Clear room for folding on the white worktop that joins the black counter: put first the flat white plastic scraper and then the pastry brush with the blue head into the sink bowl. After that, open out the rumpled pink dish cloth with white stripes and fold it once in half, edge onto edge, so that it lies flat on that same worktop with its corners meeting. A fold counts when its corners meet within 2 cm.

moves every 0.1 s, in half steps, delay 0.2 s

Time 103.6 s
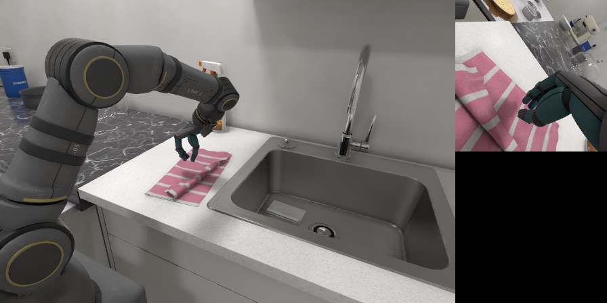C526 R474587415504600506408502539007t513528604i518547604m503549605e451518346

R456500451491498505500t500498501
R457502453490496503500
R461512457
R467524463496498502500
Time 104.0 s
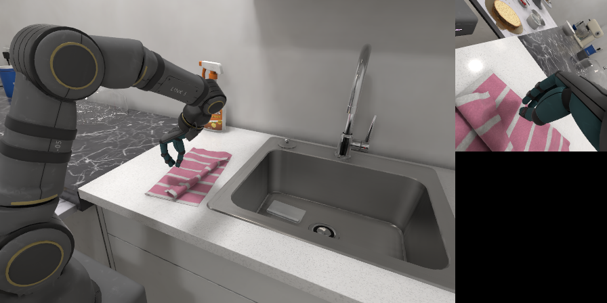C526 R466587406503600503407502537007t513529604i518548605m503549605e445514340

R477538474
R488546486
R495546496
R499540498
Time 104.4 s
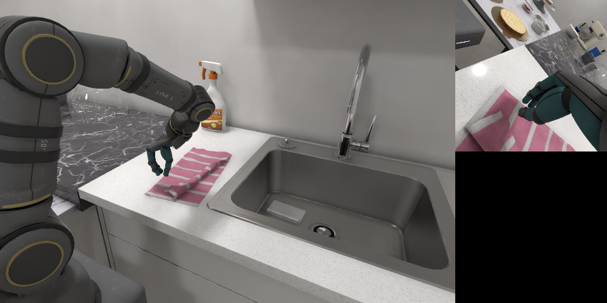C526 R459591399502600500407502536008t513529605i518549605m503550605e441512336

R500524500
hold
hold
hold
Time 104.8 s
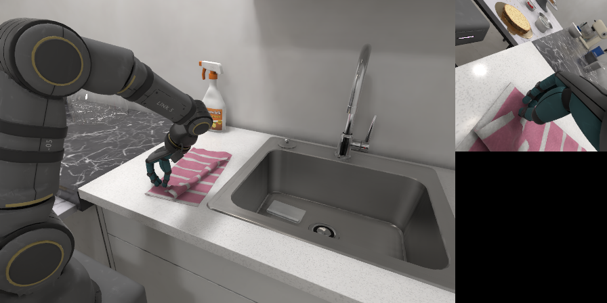C526 R459598398502600500407502536008t513529605i518549605m503550605e443513337

R504500500t500499500i500502500m500501500
R508500498t500493500i500507500m500507500
R510500497t500488500i500513500m500512500
R510500497t500483500i500516500m500516500
R510500497t500482500i500518500m500517500
